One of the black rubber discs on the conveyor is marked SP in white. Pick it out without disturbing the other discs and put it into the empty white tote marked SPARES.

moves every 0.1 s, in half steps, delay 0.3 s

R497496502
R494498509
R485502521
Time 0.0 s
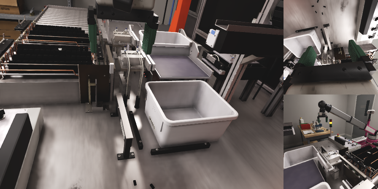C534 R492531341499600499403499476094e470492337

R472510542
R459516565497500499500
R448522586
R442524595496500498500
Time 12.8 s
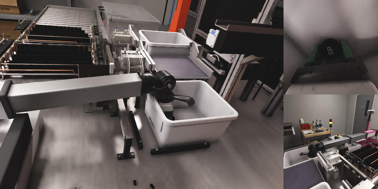C534 R546629405527596496485500401055e508583399

R498494501
R496480500
R494460502
R491432504
R489410505
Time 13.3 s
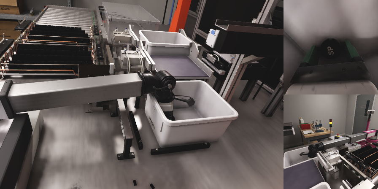C534 R546629405527596496485500401074e508583399

R486394504
R484392505500500500520
R484392505
R486394504
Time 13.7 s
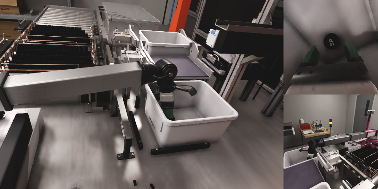C534 R544614406527596496485500401074e507572399

R489402505
R489414505
R491436504
R492456503
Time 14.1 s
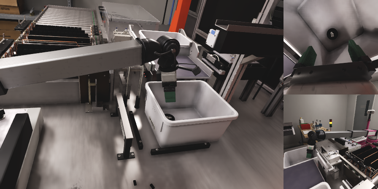C534 R541593406527596496485500401094e504552400

R497480502
R498490501
hold
hold
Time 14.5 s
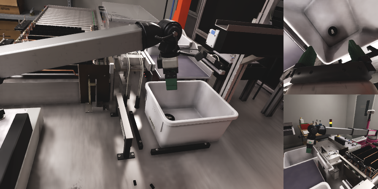C534 R540582407527596496485500401094e503540400

hold
hold
hold
hold
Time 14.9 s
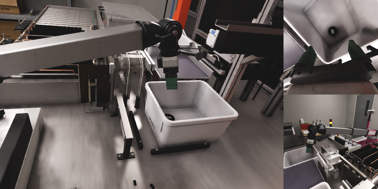C534 R540582407527596496485500401094e503540401

hold
hold
hold
hold
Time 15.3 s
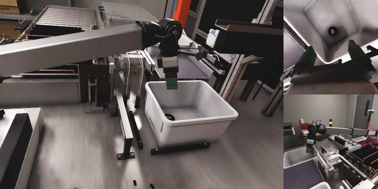C534 R540582407527596496485500401094e503540400

done
